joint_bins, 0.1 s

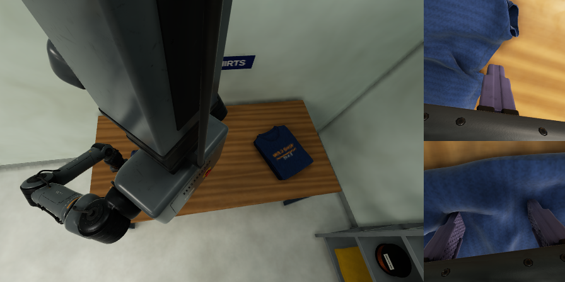R joints 48 33 -115 105 -47 -45 101, 202 -138 22, 0 1 -100, -78 63 0, 86. L joints 69 19 -117 90 -56 -20 121, 375 93 77, 0 0 -100, 63 78 0, 0. Torso joints 609. Base. Camera -187 137 1271, 21 -40 -89, -80 -59 8

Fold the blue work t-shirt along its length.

128 128 128 128 128 128 128 234 128 128 128 128 128 128 128 0 128 128 128 128
